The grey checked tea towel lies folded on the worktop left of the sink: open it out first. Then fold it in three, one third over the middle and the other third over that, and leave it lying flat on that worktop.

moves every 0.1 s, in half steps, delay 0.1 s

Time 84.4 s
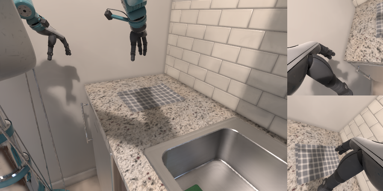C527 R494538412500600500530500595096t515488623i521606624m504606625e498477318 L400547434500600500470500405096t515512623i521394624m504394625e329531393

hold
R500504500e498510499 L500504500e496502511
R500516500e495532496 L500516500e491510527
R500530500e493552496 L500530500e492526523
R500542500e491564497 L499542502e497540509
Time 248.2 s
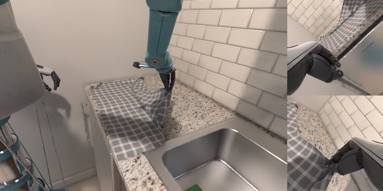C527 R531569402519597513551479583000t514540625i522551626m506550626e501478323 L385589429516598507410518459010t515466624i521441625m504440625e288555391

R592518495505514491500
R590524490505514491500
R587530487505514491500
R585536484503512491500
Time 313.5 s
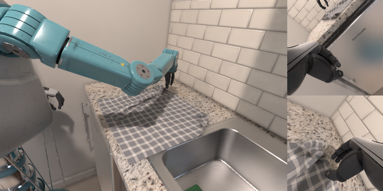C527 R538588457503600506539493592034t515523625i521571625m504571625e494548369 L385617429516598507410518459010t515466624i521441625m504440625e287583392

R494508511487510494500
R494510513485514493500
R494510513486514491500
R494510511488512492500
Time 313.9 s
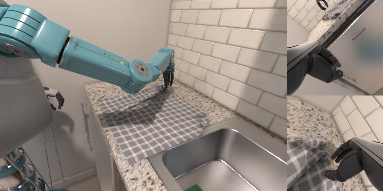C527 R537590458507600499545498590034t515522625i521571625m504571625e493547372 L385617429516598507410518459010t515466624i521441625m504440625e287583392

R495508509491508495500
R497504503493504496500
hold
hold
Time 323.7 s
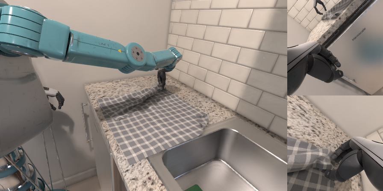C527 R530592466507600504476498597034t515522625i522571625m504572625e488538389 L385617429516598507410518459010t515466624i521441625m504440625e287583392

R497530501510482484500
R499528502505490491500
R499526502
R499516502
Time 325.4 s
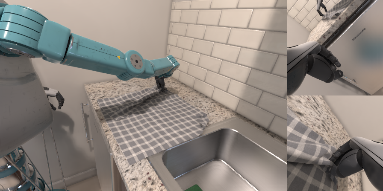C527 R530600467517598512464495593011t514533625i522559626m504559625e486543388 L385617429516598507410518459010t515466624i521441625m504440625e287583392

Rt501508499i499490498m500494500
Rt501503499i500495498m500494500
Rm500494499
Rt501502499i500499499
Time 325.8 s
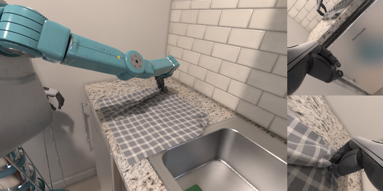C527 R530600467517598512464495593000t514537625i521552626m504553626e486543388 L385617429516598507410518459010t515466624i521441625m504440625e287583392

Rt502514496i499491498m500497498
Rt503525491i498484494m501494496
Rt504532485i498479490m501491494
Rt504532485
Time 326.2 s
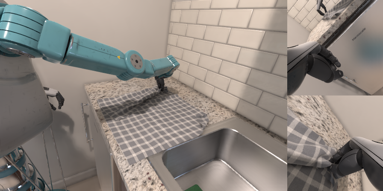C527 R530600467517598512464495593000t514538625i520551626m504551626e486543388 L385617429516598507410518459010t515466624i521441625m504440625e287583392

Ri500480490m501489494
hold
hold
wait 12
R500488500
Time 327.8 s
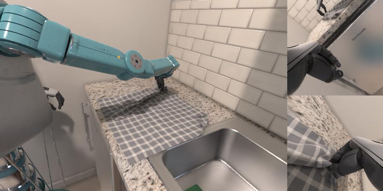C527 R530600467517598512464495593000t515538624i521551626m505552626e486543388 L385617429516598507410518459010t515466624i521441625m504440625e287583392

R498472499
R499460497502502501500
R497452497502504501500
R497448497502506501500
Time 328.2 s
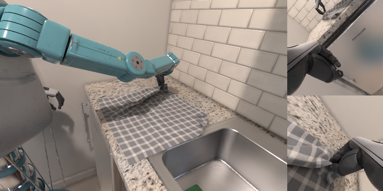C527 R530595467518598513464494593000t515538624i521551626m505552626e488544385 L385617429516598507410518459010t515466624i521441625m504440625e287583392

R495450496502508501500
R497458497502508501500e516496478
R498468499
R500480500
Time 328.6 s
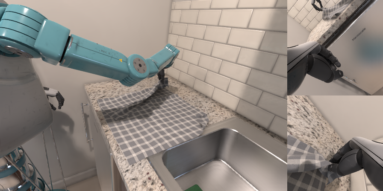C527 R529584466518597513469493595000t515538624i521551626m505552626e491544379 L385617429516598507410518459010t515466624i521441625m504440625e287583392

hold
R500498500500502500500
hold
hold
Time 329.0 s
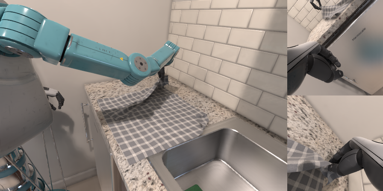C527 R529582466518597513470493595000t515538624i521551626m505552626e492543379 L385617429516598507410518459010t515466624i521441625m504440625e287583392

R508504490500498500500
R518508479500496500500
R529510465499492497500
R533512458497490495500
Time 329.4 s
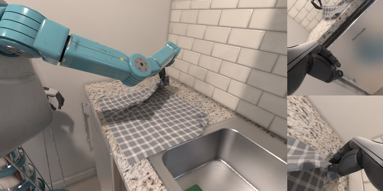C527 R530582464518597513469493595000t515538624i521551626m505552626e492543377 L384617429516598507410518459010t515466624i521441625m504440625e287583392

R534516456497490495500
R533522458497492495500
R532528460496492492500
R532532462496492492500
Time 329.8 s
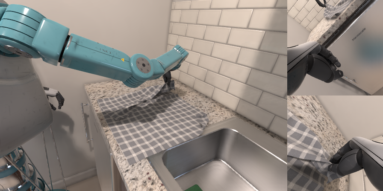C527 R537586455521597513462495593000t515538624i521551626m505552626e494543374 L385617429516598507410518459010t515466624i521441625m504440625e287583392

R525532470497492495500
R518530479499494497500
R510528489
R506528496502500501500
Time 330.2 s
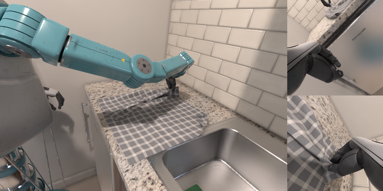C527 R543592448524596513457499590000t515538624i521551626m505552626e495543373 L385617429516598507410518459010t515466624i521441625m504440625e287583392

R503528499504500501500
R501524498504500501500
R501514498
R500506500
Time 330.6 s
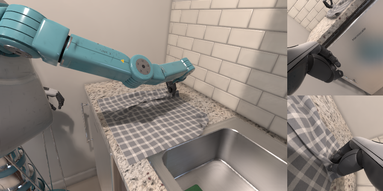C527 R544598448523596515457496590000t515538624i521551626m505552626e494544374 L385617429516598507410518459010t515466624i521441625m504440625e287583392

hold
hold
hold
R497488503
R494474506
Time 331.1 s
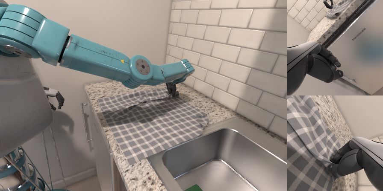C527 R544599448523596515457496590000t515538624i521551626m505552626e493544374 L385617429516598507410518459010t515466624i521441625m504440625e287583392

R490462509499502502500
R487454515499504502500
R482454523499504502500
R475458530497504501500
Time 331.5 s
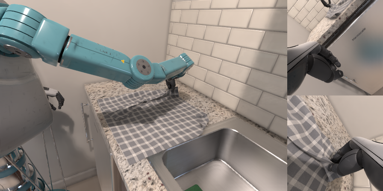C527 R542593449522596514458496591000t515538624i521551626m505552626e494544372 L385617429516598507410518459010t515466624i521441625m504440625e287583392

R473462535
R473464537497502501500
R477472530497502501500
R484480522499502502500
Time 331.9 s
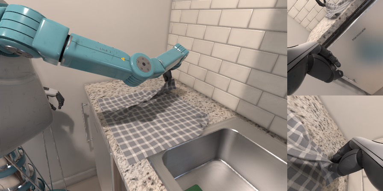C527 R536583457522597512460497592000t515538624i521551626m505552626e494542375 L385617429516598507410518459010t515466624i521441625m504440625e287583392

R492490512
hold
hold
R500500500
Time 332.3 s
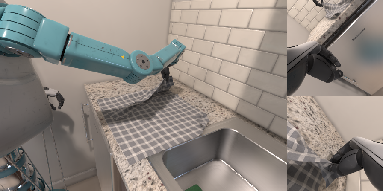C527 R534580460521597512461497592000t515538624i521551626m505552626e493541377 L385617429516598507410518459010t515466624i521441625m504440625e287583392

hold
R500502500
R497516501499502497500
R496530505500502494500
R494542511501500492500
R490548516501500490500
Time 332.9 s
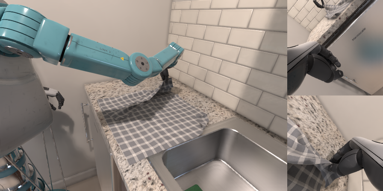C527 R534585460524596511462499593000t515538624i521551626m505552626e493543377 L385617429516598507410518459010t515466624i521441625m504440625e287583392

R486550523503500491500
R484544528507500492500
R487536525508502496500
R489530521507502498500
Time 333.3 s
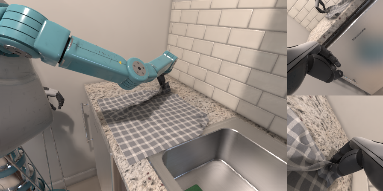C527 R531594465530594514462498592000t515538624i521551626m505552626e490547378 L385617429516598507410518459010t515466624i521441625m504440625e287583392

R490526518506500500500
R490522516506500502500
R495512509504500501500
hold
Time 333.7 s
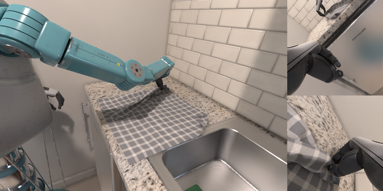C527 R529599469530594518463494593000t515538624i521551626m505552626e487550381 L385617429516598507410518459010t515466624i521441625m504440625e287583392

hold
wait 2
R502504501
R502506501
R501506503
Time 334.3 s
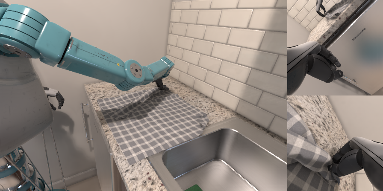C527 R529600469529594518463494592000t515538624i521551626m505552626e487550381 L385617429516598507410518459010t515466624i521441625m504440625e287583392

hold
hold
R500506500
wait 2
R501506498t504530486i498481491m500489494
R501506496502500501500t503518493i500492496m499498497
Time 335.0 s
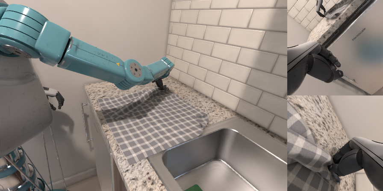C527 R529600470530594519462493592000t515538624i521551625m505552626e486549382 L384617429516598507410518459010t515466624i521441625m504440625e287583392

Rt501493499i500514500m499512499
R502506494t500474500i500526500m500523500
R504502495t500470501i499530500m501528500
R504502493t501470500i499521500m501519500
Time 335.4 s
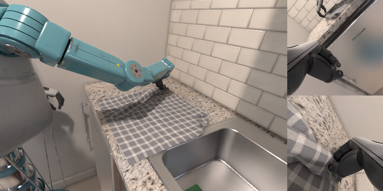C527 R530601469529594520462492592014t515534623i522562626m504563625e486550381 L385617429516598507410518459010t515466624i521441625m504440625e287583392

R503504492501500503500t502479498i499508499
R502504494t503485498m500502500
R502506494
R502506494t503495500
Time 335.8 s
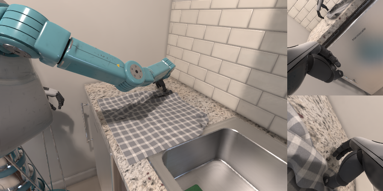C527 R530600468529594520463492592060t514507623i521582625m505582625e487550380 L384617429516598507410518459010t515466624i521441625m504440625e287583392

R503506492502500501500t503499501
R504508493t503501501
R504508493t503502501
Rt503503501
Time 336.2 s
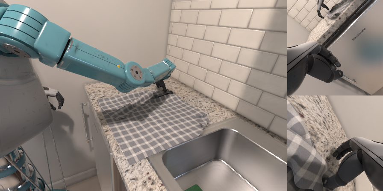C527 R530600467529593521463491592063t515504623i521581625m504582625e487551379 L384617429516598507410518459010t515466624i521441625m504440625e287583392

R502508494t502503501
R503510492t502503501
R503510492t502503501
R503508492
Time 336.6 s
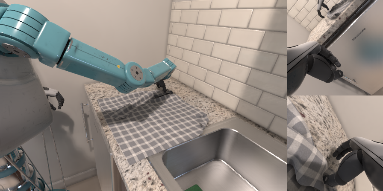C527 R531600466529593521463491592058t515509624i521581625m504582625e488551378 L384617429516598507410518459010t515466624i521441625m504440625e287583392

R504510493t502501500
R504510495
R502508494
hold
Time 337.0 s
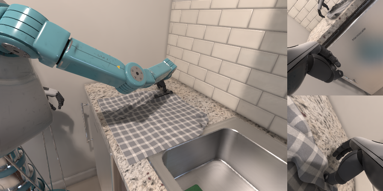C527 R531600465529593521463491592054t515513624i521581625m504582625e488551377 L384617429516598507410518459010t515466624i521441625m504440625e287583392

R501508496
Rt502497501
Rt502496501
hold
Rt501495500
R500508500t501494500
R495508509
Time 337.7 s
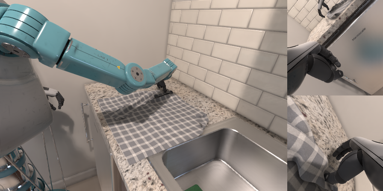C527 R531600465529593521463491592053t515514625i521581625m504582625e488551377 L384617429516598507410518459010t515466624i521441625m504440625e287583392

R490506518t502494500
R487506525
R485504531t503500500
R482504534t503503501
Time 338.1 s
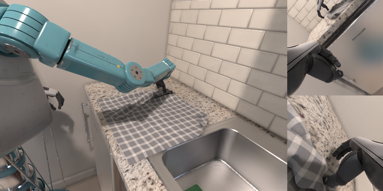C527 R530600468529593520463491592061t514506624i521581625m504582625e487551380 L384617429516598507410518459010t515466624i521441625m504440625e287583392

R482504534t503505501
R483504530t503506501
R485504525t503507500
R490504516t503507500
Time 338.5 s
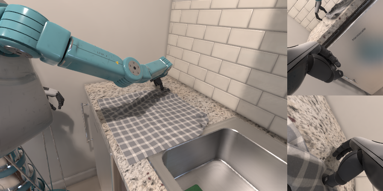C527 R527600474529594520463491592060t515507625i521581625m504582625e484548386 L384617429516598507410518459010t515466624i521441625m504440625e287583392

R496504507t503506500
Rt503505500
hold
hold
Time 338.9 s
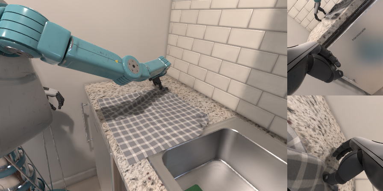C527 R526600476529593521463491592055t515512625i521581625m504582625e484547388 L384617429516598507410518459010t515466624i521441625m504440625e287583392

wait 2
R500490500t501505500i500497501m500496500
R501478498t500509500i500491501m500491500
R502470494499504502500t499502500i500498500m500499500
R504468489499508504500t500512498i500491499m500496499
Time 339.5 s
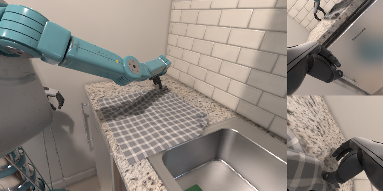C527 R526598476529594521463491592047t516517625i521578626m504578625e484548387 L385617429516598507410518459010t515466624i521441625m504440625e287583392

R506472483499516508500t499503500i500495500m500496500
R510476478498524512500t499503500
R509476473497528514500m500496500
R510476470497530514500t500509498i500493498
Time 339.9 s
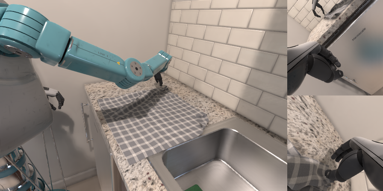C527 R527592473526595516474490596035t515523624i521571626m505573625e487549382 L385617429516598507410518459010t515466624i521441625m504440625e287583392

R510480472497528514500t500501500i501500500
R508482475498524512500t500499500
R506486483499518508500
R504492489500512506500i500501500
